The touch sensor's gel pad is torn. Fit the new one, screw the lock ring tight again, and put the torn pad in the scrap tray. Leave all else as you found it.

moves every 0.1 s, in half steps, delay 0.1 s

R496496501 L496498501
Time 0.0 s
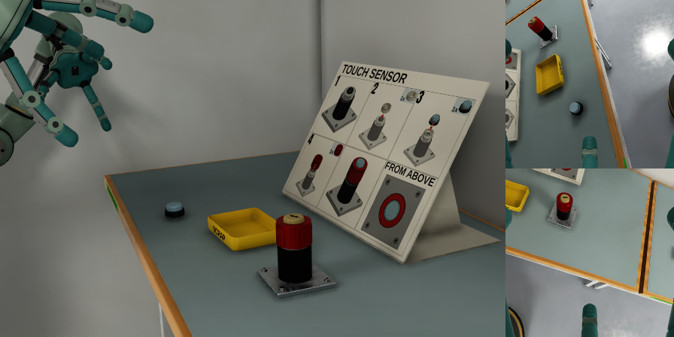C516 R456520423574558533528518406142t500418647i571541647m429541647e368484349 L417547553536547419409500459142t500582647i571459647m429459647e355572581

B502497499
B506489497
B511479494
B517468492
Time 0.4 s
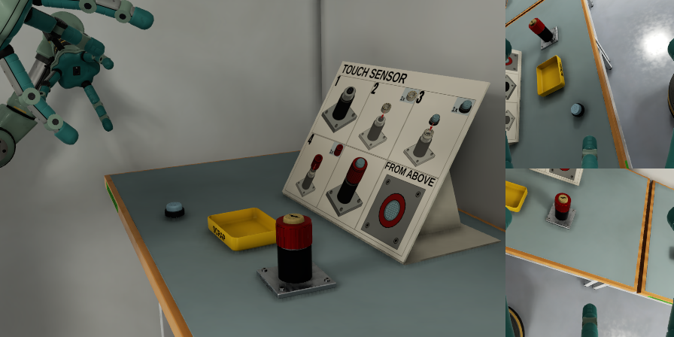C516 R457519422575558533527518405142t500418647i571541647m429541647e369484348 L419547551536546419408500460142t500582647i571459647m429459647e357572579

L508498490 B522458489
B526451487
R503502493 B528446486
B530442485
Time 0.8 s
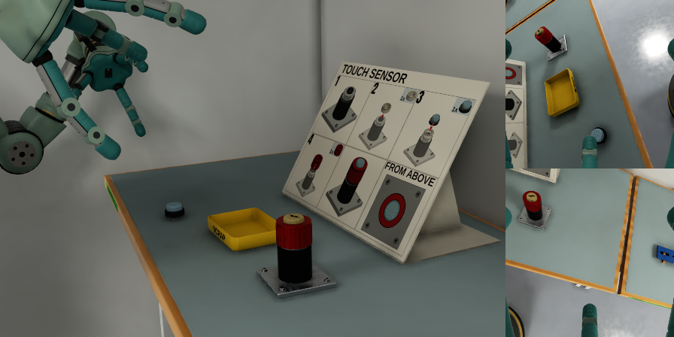C516 R474520404575559530524518405142t500418647i571541647m429541647e381484336 L440547535533547418407500463142t500582647i571459647m429459647e375572567

B530441484
B530443484
B528446486
B525452487
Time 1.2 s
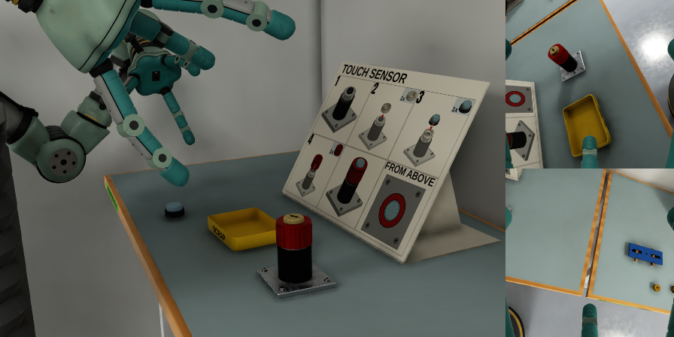C516 R492521380577558527520519404142t500418647i571541647m429541647e396484317 L464547513529547417405500467142t500582647i571459647m429459647e401572548

B521459489
B517468491
B512478494
B506489497
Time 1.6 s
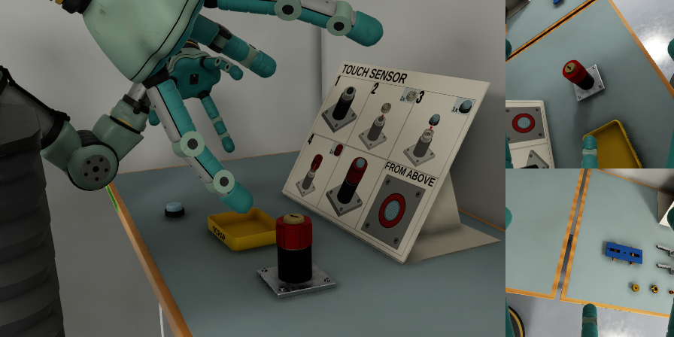C516 R504521364577559525517519403142t500418647i571541647m429541647e406484302 L480547497526547416405500470142t500582647i571459647m429459647e419572534

hold
hold
hold
hold
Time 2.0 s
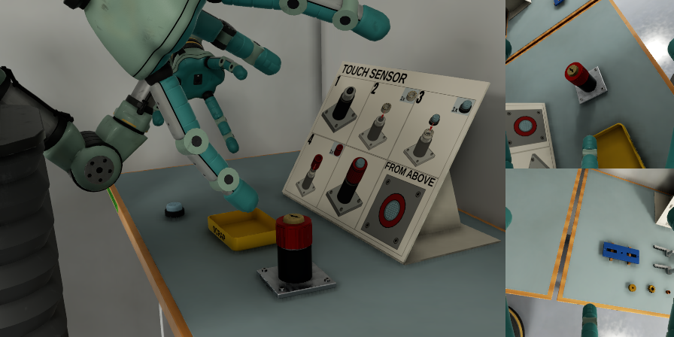C516 R504520364578558524517518403142t500418647i571541647m429541647e408484300 L480547497526547415404500470142t500582647i571459647m429459647e422572532

L505498494
hold
hold
hold
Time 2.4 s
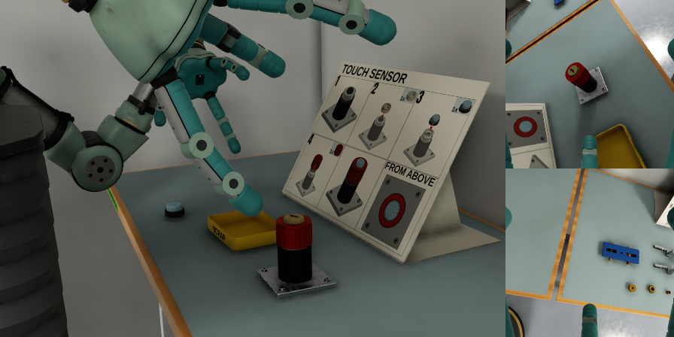C516 R505521363577558524516519403142t500418647i571541647m429541647e408484300 L481547496526547416404500470142t500582647i571459647m429459647e422572531

hold
hold
hold
hold
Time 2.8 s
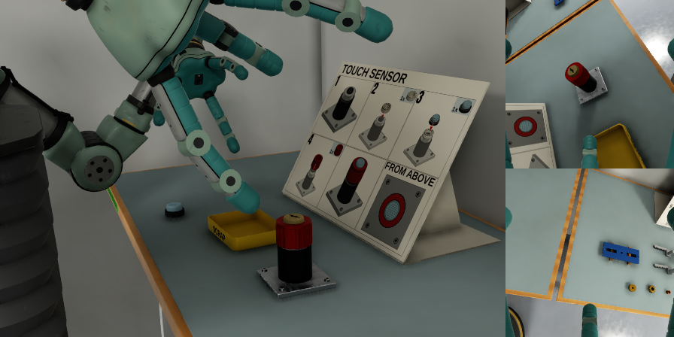C516 R505520363577558524517518403142t500418647i571541647m429541647e408484300 L481547497526547416404500470142t500582647i571459647m429459647e422572532

E510501
E534502
E566505
E599507
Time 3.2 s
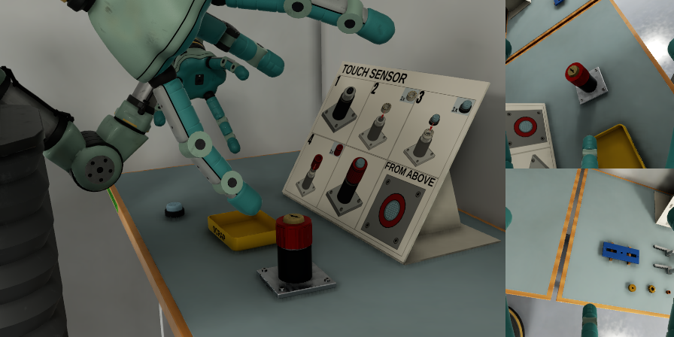C516 R505520363577558524516519403142t500418647i571541647m429541647e408484300 L481547496526547416404500470142t500582647i571459647m429459647e422572531

E626510
E642511
E646511
E637510
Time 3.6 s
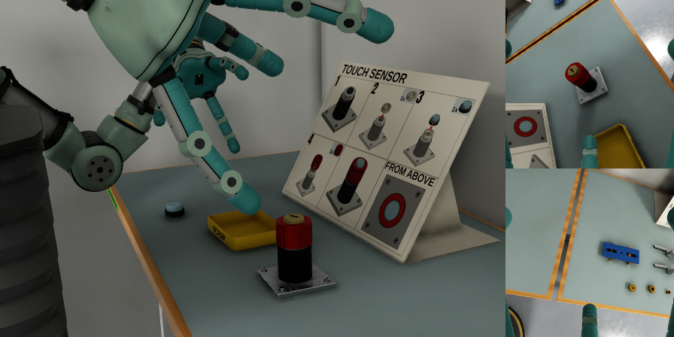C516 R505520363577558524517518403142t500418647i571541647m429541647e408484300 L481547497526547416404500470142t500582647i571459647m429459647e422572531

E616508
E584506
E549504
hold
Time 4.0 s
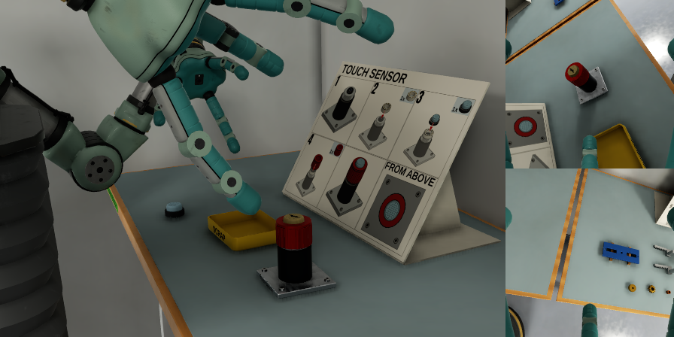C516 R505520363577558524517518403142t500418647i571541647m429541647e408484300 L481547497526547416404500470142t500582647i571459647m429459647e422572531

hold
hold
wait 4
R497498503501500501500
R498502504506504503500
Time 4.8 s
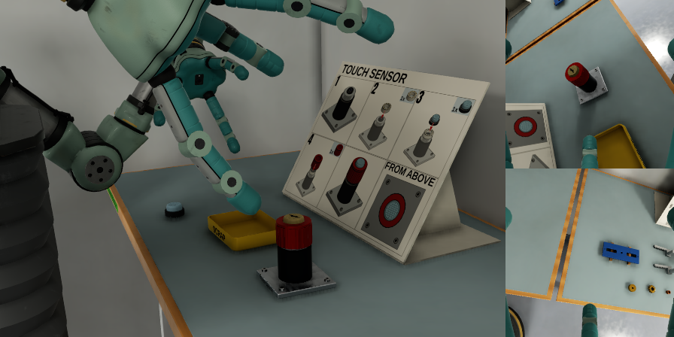C516 R505520363577558524516518403142t500418647i571541647m429541647e408484300 L481547496526547416404500470142t500582647i571459647m429459647e422572531

R503506506511506503500
R505510509517510506500
R508514512522512509500
R509518516528516512500
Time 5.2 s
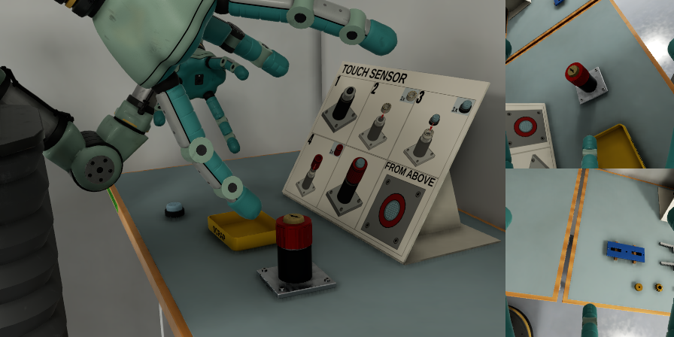C516 R505522364577559525513525404142t500418647i571541647m429541647e410486300 L481547497526547416404500470142t500582647i571459647m429459647e422572531

R514524520533518515500
R515528525536522518500
R517532530539524521500e558546498
R519534535543528523500
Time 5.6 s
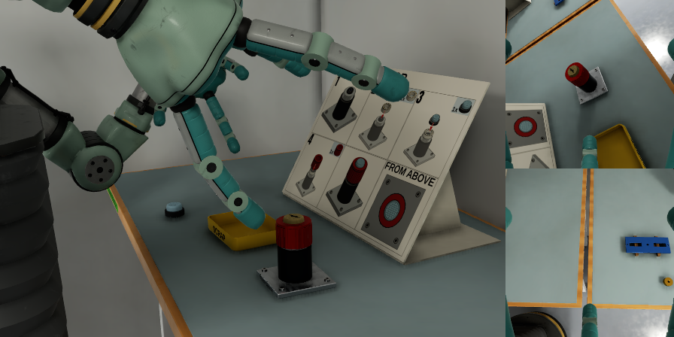C516 R508526367574560529500543410142t500418647i571541647m429541647e416490299 L481547496526547416404500470142t500582647i571459647m429459647e422572531

R520536542546530525500
R521540546547532530500
R521540554550532533500e577542515
R521540560548534534500e583546518
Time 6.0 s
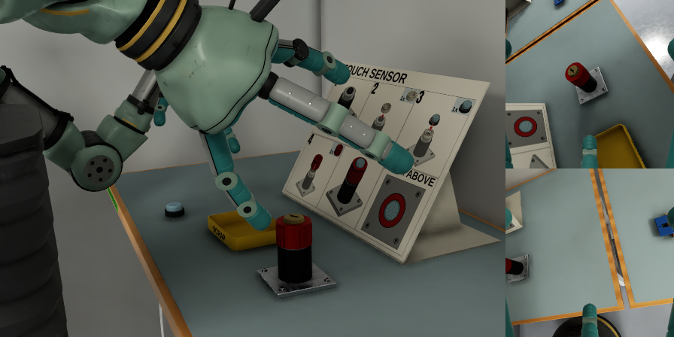C516 R512533374570563533476565428142t500418647i571541647m429541647e427498299 L481547496526547416404500470142t500582647i571459647m429459647e422572531

R521540566547536535500
R519540570546538537500
R516540575546540537500
R513538578544542538500e592528543
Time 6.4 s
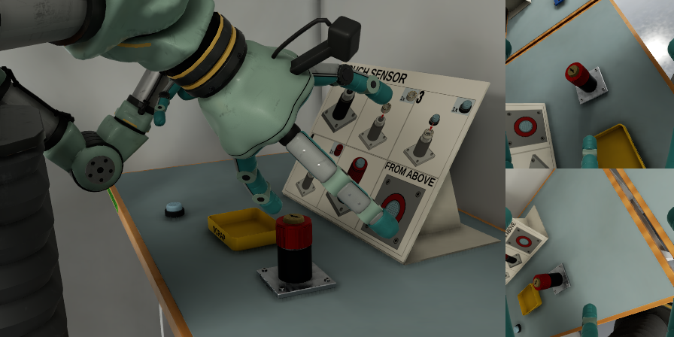C516 R517541385564567538448574457142t500418647i571541647m429541647e442505303 L481547496526547416404500470142t500582647i571459647m429459647e422572531

R513534581540542539500e590520550 Le500496500
R513530581538542538500e592512557
R509528580534542536500e589506562
R506526579530544535500e586500562
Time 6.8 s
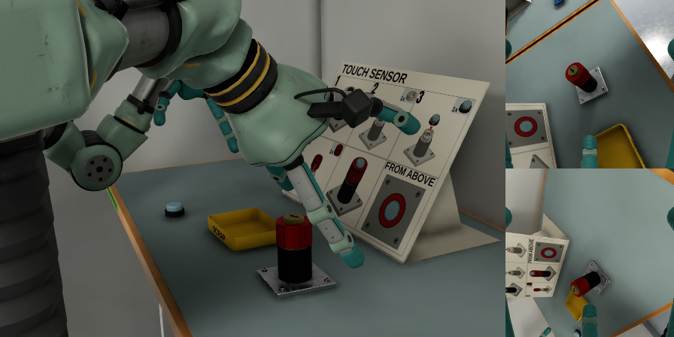C516 R519549400557571540424565493142t500418647i571541647m429541647e457509311 L481547497526547416404500470142t500582647i571459647m429459647e422572531

R503522577527544532500e581496569
R503520574525544529500e577490570
R502516569522544526500e571486570
R502514564519544523500e564480571 Le501498499
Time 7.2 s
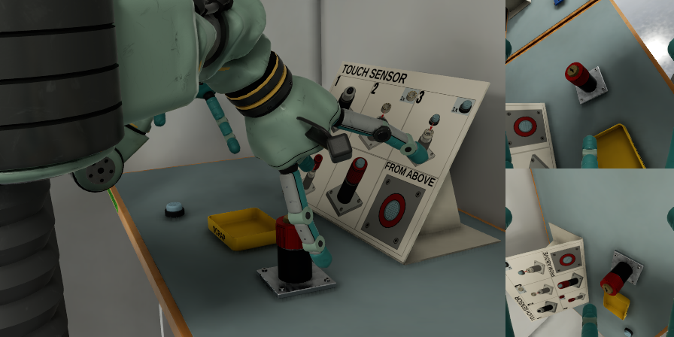C516 R521554413553575539415547525142t500418647i571541647m429541647e472509322 L481547497526547416404500470142t500582647i571459647m429459647e422572532

R501510559518542519500e559478574
R501508554516540517500e551474572
R501506548515538513500e545474565
R501502542512536510500e539472562
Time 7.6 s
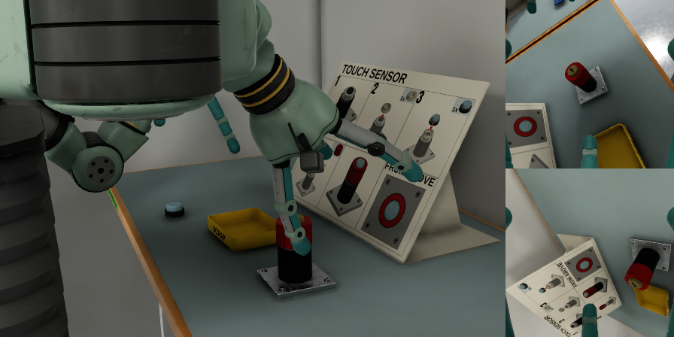C516 R522556424553578534420531552142t500418647i571541647m429541647e482505335 L481547497526547416404500470142t500582647i571459647m429459647e422573531

R502500537512534507500e533474562
R500500533511530506500e528476556
R501498527510528505500e524478552
R502498523508524503500e520482544
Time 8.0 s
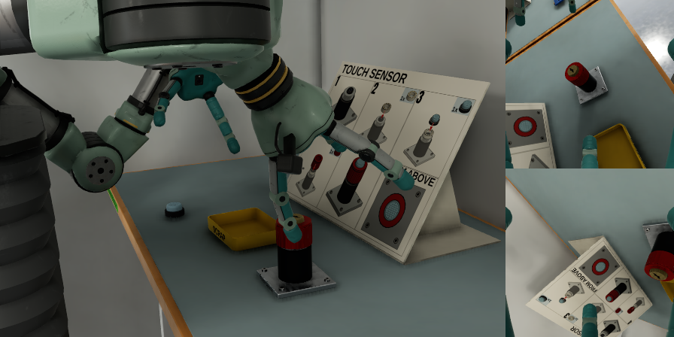C516 R523557431555579528432522570142t500418647i571541647m429541647e488500345 L481547497526547416404500470142t500582647i571459647m429459647e422572531

R501498518507520502500e516484540
R500498514506514500500e510486529
R500496508503510500500
R500496506503506500500
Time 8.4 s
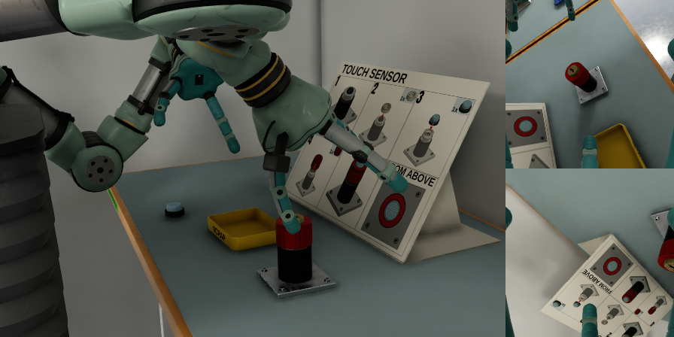C516 R524558434557578525442518579142t500418647i571541647m429541647e491496351 L481547497526547416404500470142t500582647i571459647m429459647e422572531

hold
R497498500500502500500
R497498500
hold
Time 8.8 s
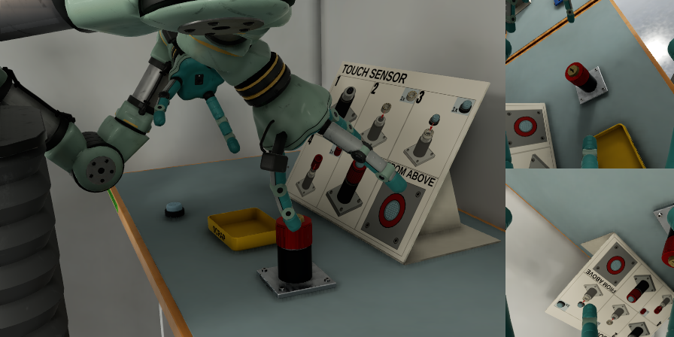C516 R524557435558578524444517581142t500418647i571541647m429541647e492496352 L481547497526547416404500470142t500582647i571459647m429459647e422572531

hold
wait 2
R494494500
hold
hold
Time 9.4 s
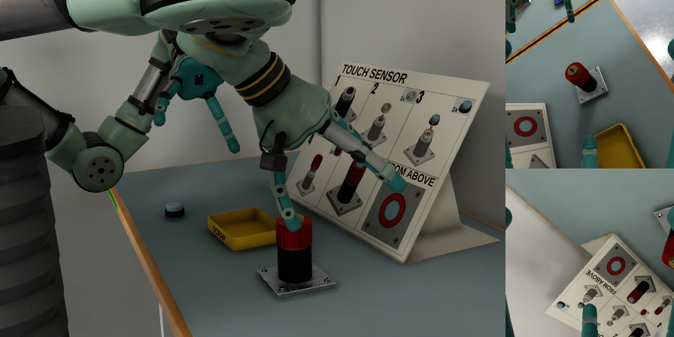C516 R524557435558578523444517581142t500418647i571541647m429541647e492495353 L481547497526547416404500470142t500582647i571459647m429459647e422572531

hold
R492502515503508509500t500502500i498499500m502499500 L501500501510502490500t500497500i498501500m502501500
R488508531505518520500t500511500i491495500m509495500 L507504502523506481500t500489500i490506500m510506500
R480516557507534537500t500512500i490494500m510494500 L514508506543512467500t500488500i490506500m510506500
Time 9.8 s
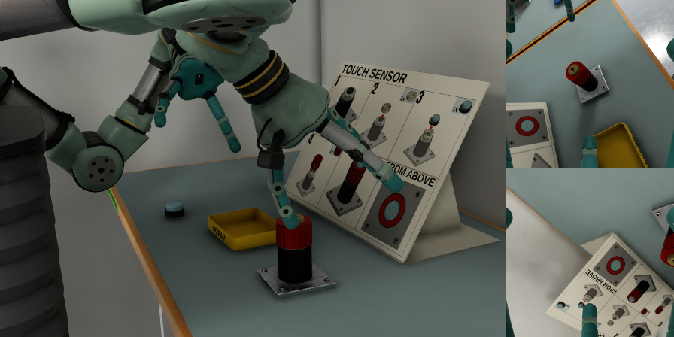C516 R523557436556580523446515583142t500419647i569540647m431540647e492495353 L481547497527549417404504471142t500580647i570460647m430460647e422572532

R475522578508546550500t500510500i491495500m509495500 L518512510558518457500t500490500i490506500m510506500e494460558
R467530599507562562500t500507499i491495499m509495499 L524516516572526446500t500493500i491505500m509505500
R463534609504572568500t500506500i491495500m509495500 L522520521581536440500t500494500i490506500m510505500
R460534606498572565500t500505500i491495500m509495500e518532651 L520524525588544442500t500495500i490506500m510505500
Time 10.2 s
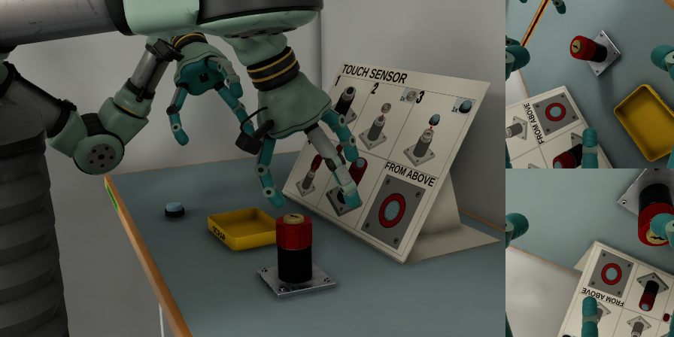C516 R519563450534593513472497596116t500433647i557533647m443533647e498498370 L486551499534568435408538491115t500567647i556467647m443467647e422566540

R465530594494566555500t500506500i490494500m510494500 L518524527591550445500t500494500i491505500m509506500e486434570
R472520570492550541500t500507500i490494500m510494500 L515524530591556450500t500493500i490506500m510506500e483424576
R482514548492536527500t500508500i491495500m509495500 L510526531589560455500t500492500i490506500m510506500e479414577
R489506524495518515500t500508500i496498500m504498500 L509526536589564463500t500492500i490506500m510506500e479404574
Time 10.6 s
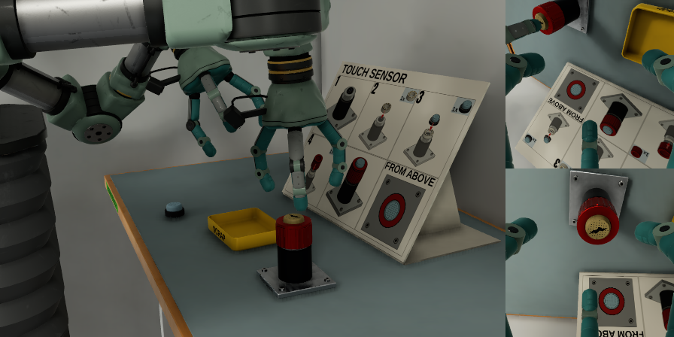C516 R512568466504600501511498599093t500441647i545526647m455526647e500503394 L490556505544583465431556546092t500559647i545474647m455474647e419555553

Rt500508500i497498500m503498500 L506526538589568469500t500492500i490506500m510506500e481406562
R499498499500502500500t500508500 L502528542590570476500t500492500i496502500m504503500
Rt500502500i492495499m508495499 L499530545590572482500t500492500i495503500m505503500
Rt500502500i499499500m501499500 L496528548585570489500t500489500
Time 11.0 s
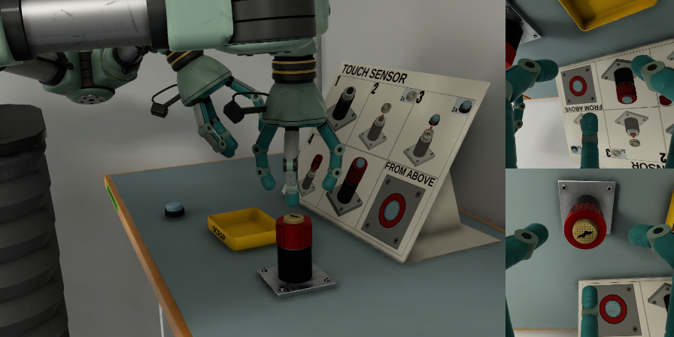C516 R511569468500600500517500598081t500451647i541524647m459524647e499504399 L491562514552585492471527592071t500549647i536480647m464480647e416538565

Rt500502500 L494528547581568493500t500497499i495503499m505503499e486444526
L493524545574562497500t500499500i499501500m501500500e488426528
L493522542568558499500t500498499i498501499m502501499e495404524
L492516535557548502500t500488498i489506497m511506497e501404516
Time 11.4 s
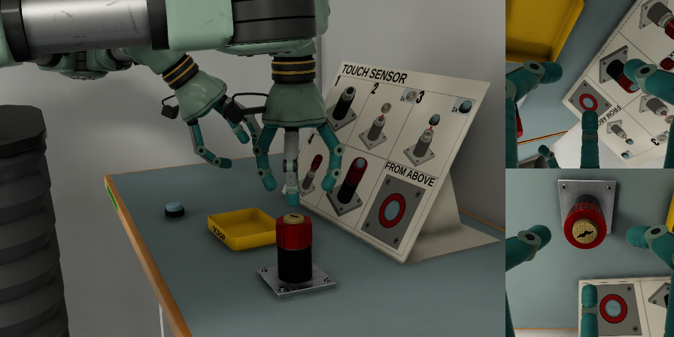C516 R511569468500600500517500598077t500452647i540523647m460523647e499504399 L491567523558581511511479597062t500544647i532482647m468482647e413528570

L492514527542536504500t500495500i501499500m499499500e505412509
L492508518525520504500t500495500i495503499m505503499e506440503
L496502507513508502500t500503501i506496501m494496501
L497500500504502502500
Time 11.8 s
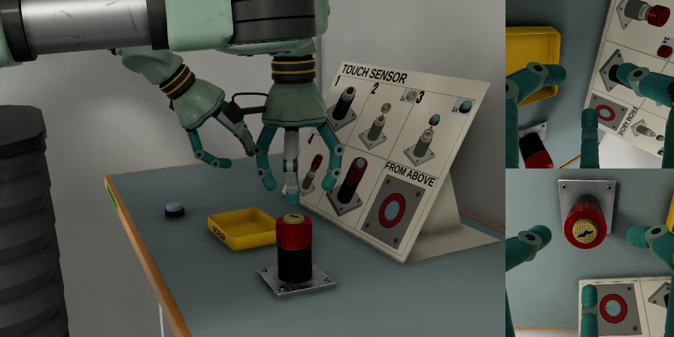C516 R512569468500600500517500599077t500453647i540523647m460523647e499504399 L490569528560578518531456585051t500536646i528484646m472484646e413512573

Li505497501m495497501
hold
R497498497
hold
L497496497
R499500496 L496494496
R500500494
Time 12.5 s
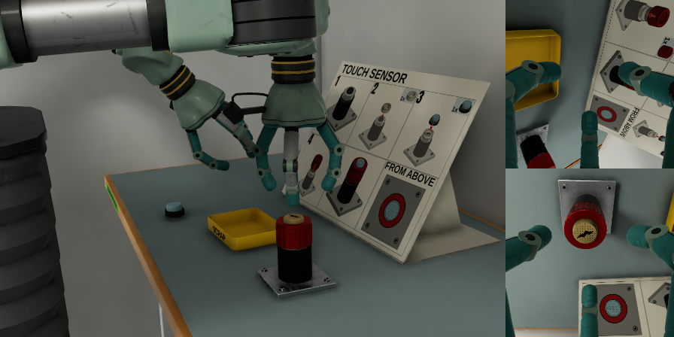C516 R511569468500600500517500599077t500453647i540523647m460523647e499504399 L490570528559578519531456584060t500538646i533481647m467481647e414511572

hold
L499496496
R497496497
hold
R497498497t500504500i496498500m504498500
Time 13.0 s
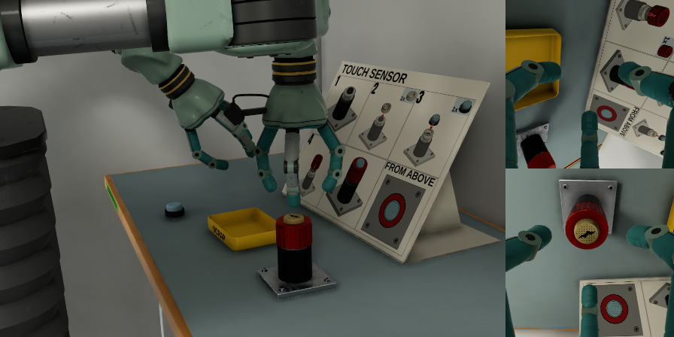C516 R512569468500600500517500599077t500453647i540523647m460523647e499504399 L490569528559578519531456584060t500538646i533481647m467481647e414510572

R496502496500504500500t500505500
R495510494501508501500t500505500i496498500m504498500
R492522491501514501500t500501500
R489536488501518501500t500507499i490495498m510495498
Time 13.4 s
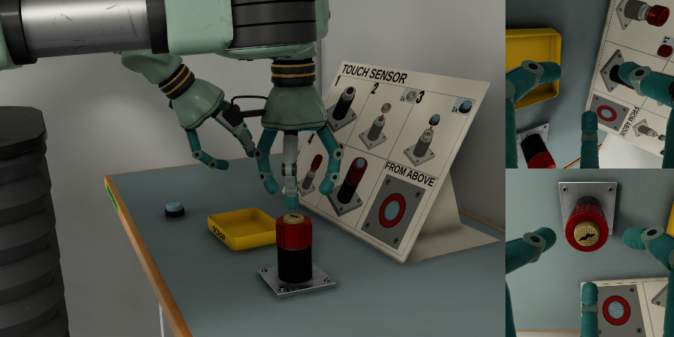C516 R511570468500600500520500598069t500457647i537521647m463521647e500505398 L490569528559578519531456584060t500538646i533481647m467481647e414510572

R489550488500518500500t500503500i498499500m502499500
R492554491500514500500t500508498i491495498m509495498
R495548494500508500500t500499501i503501501m497501501
R497536497t500498500
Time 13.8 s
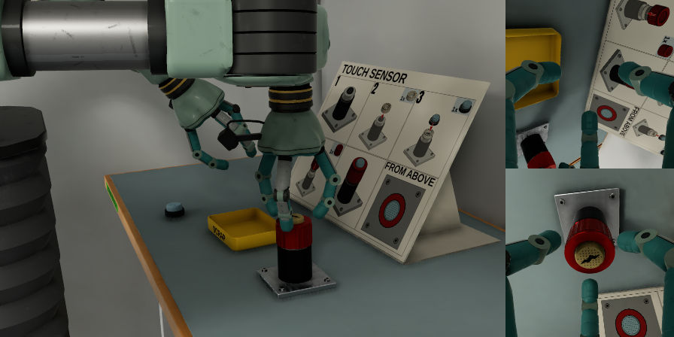C516 R510579466500600500530500595055t500463646i530518646m470518646e500511397 L490569528559578519531456584060t500538646i533481647m467481647e414510572

R497520497
hold
Ri501501500m499501500
hold
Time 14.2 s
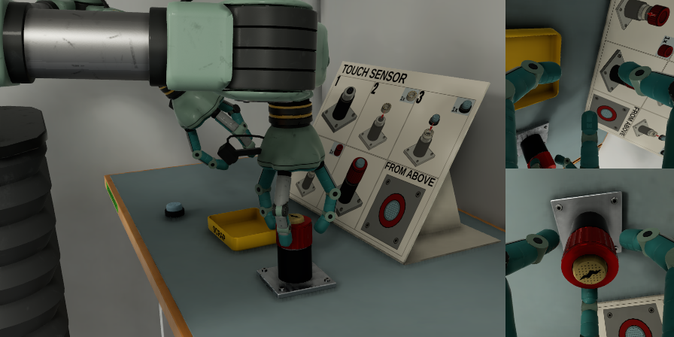C516 R510583466500600500531500595063t500460646i534520647m466520647e499515397 L490569528559578519531456584060t500538646i533481647m467481647e414510572

hold
hold
hold
R500496500
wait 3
R499496496501490499500t500504500i496498500m504498500
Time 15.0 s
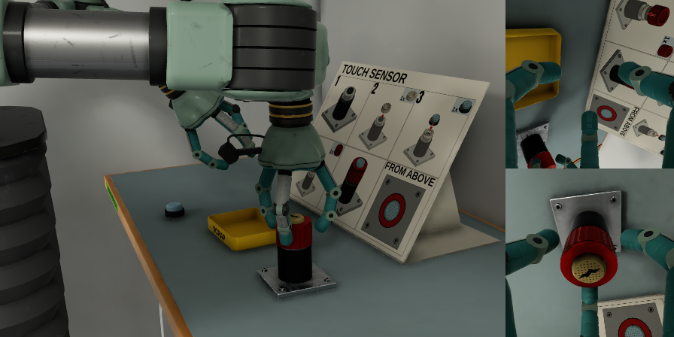C516 R510583466499600500531500595064t500460646i535520647m465520647e499514397 L490569528559578519531456584060t500538646i533481647m467481647e414510572

R499496496501480499500t500511500i489494500m511494500
R499498496500476500500t500511500i489494500m511494500
R499498496500474500500t500502500i496498499m504498499
R497498497500470500500t500508497i488492495m513493495
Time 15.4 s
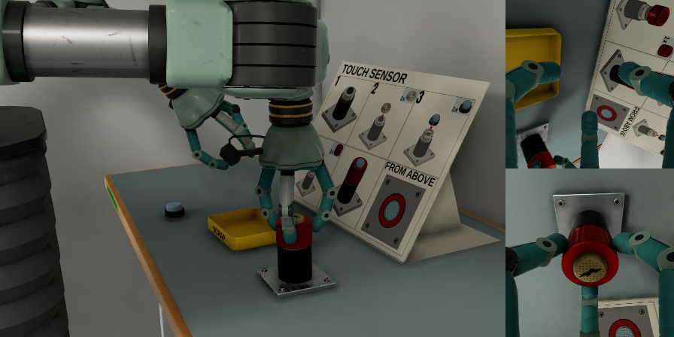C516 R510583466500600500520500598048t500468647i528517647m472516647e500514397 L490569528559578519531456584060t500538646i533481647m467481647e414510572

R497498497500458500500t500517493i477485488m524487488
R497498497500428500500t500523490i471481484m530484484
R497496497500398500500t500522491i474481485m531486484
R497496497501376499500i477478485m532491485
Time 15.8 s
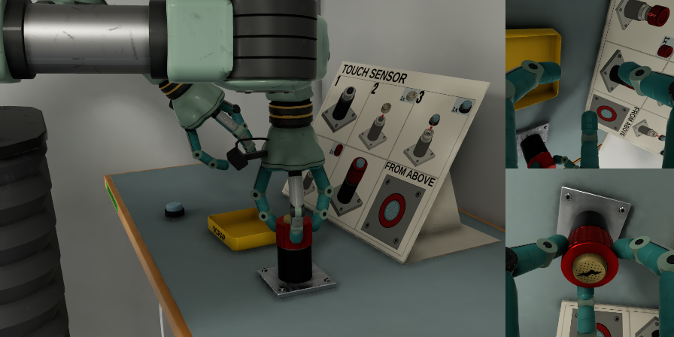C516 R510583466500600500488500599045t500470645i522520646m471510646e500513397 L490569528559578519531456584060t500538646i533481647m467481647e414510572

R499494499501368499500i480474485m533494485
R499494499501364499500m534495485
R497496497500364500500
R496496496500364500500i476476485m530492486
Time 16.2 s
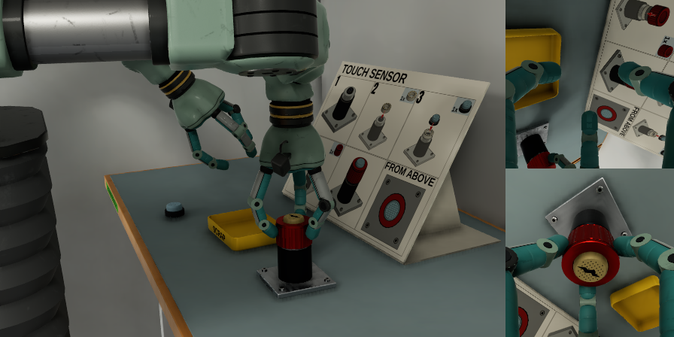C516 R510583467500600501420500560044t500470645i526518646m474513646e500508398 L490569528559578519531456584060t500538646i533481647m467481647e414510572

R496496493500366500500
R496496493500366500500
R497496491501366499500
R499496493501364499500
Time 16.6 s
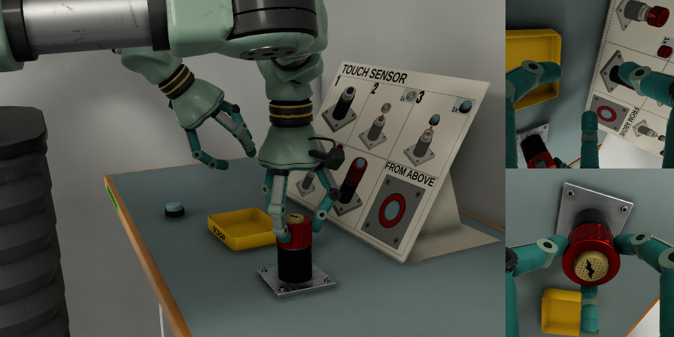C516 R510583467500600500402500481044t500470645i528516646m475514646e499504399 L490569528559578519531456584060t500538646i533481647m467481647e414510572

R500496492501364499500
R502496493500366500500
R502496493500366500500
R503496494501366499500
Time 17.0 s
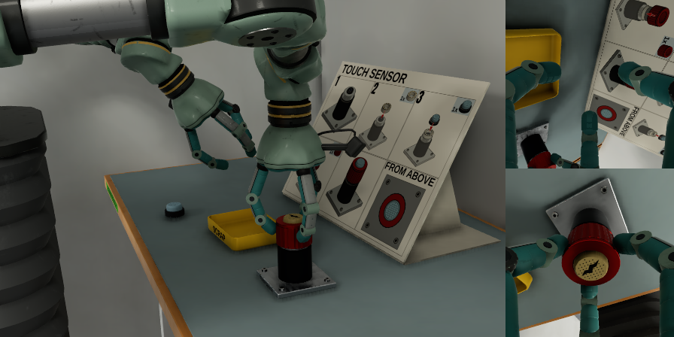C516 R509583467499600500449500414044t500469645i528516646m475514646e499501400 L490569528559578519531456584060t500538646i533481647m467481647e414510572

R503496494501366499500
R503496494501366499500m528492486
R503496497501366499500
R503496497501366499500
